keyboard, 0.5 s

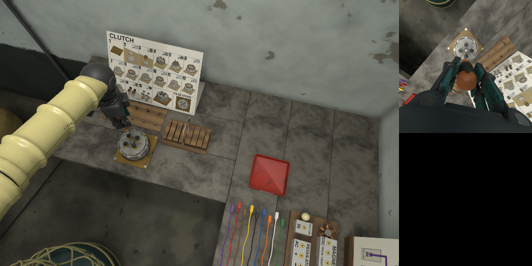R -266 778 397, -2 100 2, -24 -2 97, 31. Base. Camera 1071, 0 91 40, 100 0 0

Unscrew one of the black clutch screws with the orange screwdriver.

> d11 f11 s6 i1 e42 x30
